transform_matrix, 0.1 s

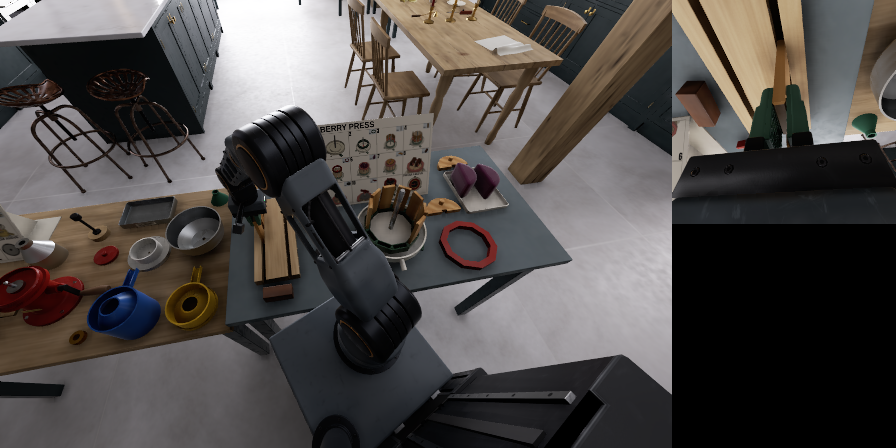R 524 87 890, 0 0 -100, 39 92 0, 9. Base. Camera 1 127 1522, 48 -31 -82, -55 -84 0
matrix: -0.923 0.385 -0.001 0.524 0.385 0.923 0.001 0.087 0.002 0.000 -1.000 0.890; gripper: 0.009
base: 0.000 0.000 0.000

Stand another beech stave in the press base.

matrix: -0.921 0.389 0.000 0.523 0.389 0.921 0.001 0.086 0.001 0.001 -1.000 0.919; gripper: 0.000
